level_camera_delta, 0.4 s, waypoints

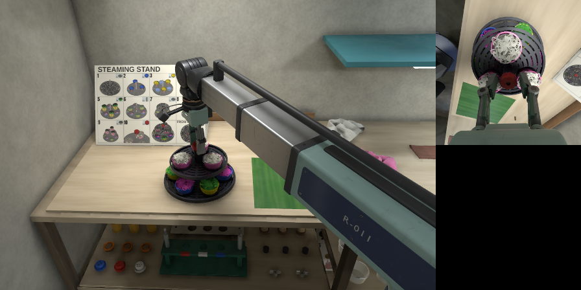R -74 512 786, 0 100 0, -42 0 91, 44. Base. Camera 1456, -1 55 84, 100 3 0

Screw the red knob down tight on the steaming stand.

R503451497500501500500 B500500500
